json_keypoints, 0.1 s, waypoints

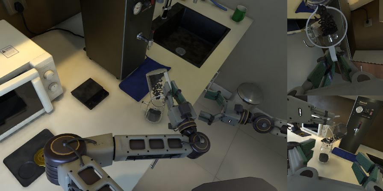R 521 -45 191, 53 84 -13, 85 -53 1, 110. L 550 114 271, 98 18 7, -18 98 0, 14. Camera 107 366 876, 56 -20 -81, -15 -98 13
{"right": {"points": [457.8, -145.9, 206.8, 466.2, -10.7, 190.9, 576.2, -79.7, 191.7]}, "left": {"points": [432.3, 92.5, 261.8, 546.9, 130.7, 270.6, 553.0, 97.4, 270.7]}}

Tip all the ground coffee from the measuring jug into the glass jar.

{"right": {"points": [457.7, -145.5, 207.1, 466.2, -10.3, 191.3, 576.1, -79.5, 192.2]}, "left": {"points": [429.3, 92.6, 257.0, 544.9, 124.2, 269.4, 548.5, 104.1, 269.5]}}
